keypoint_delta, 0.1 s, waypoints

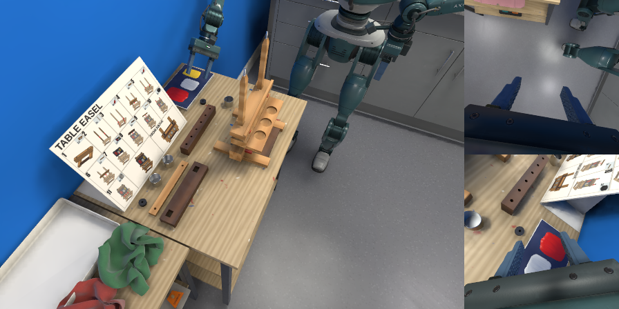R -124 798 941, -31 76 -57, -82 -52 -24, 64. L 498 657 805, 0 100 -1, 49 1 87, 70. Base. Camera 921, 1 82 57, 100 -1 0

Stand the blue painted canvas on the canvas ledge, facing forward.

R494502499504497494497504505 L499500500501500500501501500 B500500500
